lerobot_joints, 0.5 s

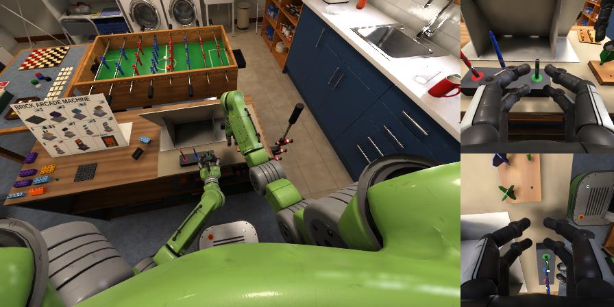R joints -12 6 49 54 127 140 -41, 547 -94 884, -1 1 -100, -100 2 1, 18, tips 18 -17 147, 18 17 146, -18 17 147, -18 -17 147. L joints -45 -28 19 95 99 56 -28, 482 38 842, 94 2 -34, 2 -100 0, 20, tips 18 18 147, 18 -18 147, -18 -18 146, -18 18 147. Torso joints 719. Base. Camera 98 -11 1549, 49 -8 -87, -16 -99 0
{"right_j1.pos": -12.3, "right_j2.pos": 6.5, "right_j3.pos": 48.7, "right_j4.pos": 53.5, "right_j5.pos": 126.6, "right_j6.pos": 139.9, "right_j7.pos": -40.5, "right_grip.pos": 14, "right_thumb_x.pos": 18.4, "right_thumb_y.pos": -17.1, "right_thumb_z.pos": 146.7, "right_index_x.pos": 18.4, "right_index_y.pos": 16.9, "right_index_z.pos": 146.5, "right_middle_x.pos": -18.4, "right_middle_y.pos": 16.9, "right_middle_z.pos": 146.7, "right_ring_x.pos": -18.4, "right_ring_y.pos": -16.5, "right_ring_z.pos": 146.6, "left_j1.pos": -45.0, "left_j2.pos": -27.8, "left_j3.pos": 18.9, "left_j4.pos": 95.2, "left_j5.pos": 98.9, "left_j6.pos": 55.9, "left_j7.pos": -28.4, "left_grip.pos": 16, "left_thumb_x.pos": 18.2, "left_thumb_y.pos": 17.8, "left_thumb_z.pos": 146.9, "left_index_x.pos": 18.4, "left_index_y.pos": -17.8, "left_index_z.pos": 146.6, "left_middle_x.pos": -18.4, "left_middle_y.pos": -17.9, "left_middle_z.pos": 146.5, "left_ring_x.pos": -18.4, "left_ring_y.pos": 17.5, "left_ring_z.pos": 146.6, "t1.pos": 719.3, "forward.pos": 0.0, "left.pos": 0.0, "turn_left.pos": 0.0}

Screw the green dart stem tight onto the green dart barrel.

{"right_j1.pos": -5.7, "right_j2.pos": -2.2, "right_j3.pos": 61.4, "right_j4.pos": 45.1, "right_j5.pos": 132.0, "right_j6.pos": 132.0, "right_j7.pos": -96.2, "right_grip.pos": 14, "right_thumb_x.pos": 18.4, "right_thumb_y.pos": -16.5, "right_thumb_z.pos": 146.8, "right_index_x.pos": 18.4, "right_index_y.pos": 16.4, "right_index_z.pos": 146.6, "right_middle_x.pos": -18.4, "right_middle_y.pos": 17.2, "right_middle_z.pos": 146.5, "right_ring_x.pos": -18.4, "right_ring_y.pos": -15.9, "right_ring_z.pos": 146.5, "left_j1.pos": -45.0, "left_j2.pos": -26.4, "left_j3.pos": 16.1, "left_j4.pos": 96.9, "left_j5.pos": 99.2, "left_j6.pos": 56.1, "left_j7.pos": -29.0, "left_grip.pos": 16, "left_thumb_x.pos": 18.1, "left_thumb_y.pos": 17.9, "left_thumb_z.pos": 146.9, "left_index_x.pos": 18.4, "left_index_y.pos": -17.8, "left_index_z.pos": 146.5, "left_middle_x.pos": -18.4, "left_middle_y.pos": -18.0, "left_middle_z.pos": 146.4, "left_ring_x.pos": -18.4, "left_ring_y.pos": 17.1, "left_ring_z.pos": 146.7, "t1.pos": 719.4, "forward.pos": 0.0, "left.pos": 0.1, "turn_left.pos": 0.0}
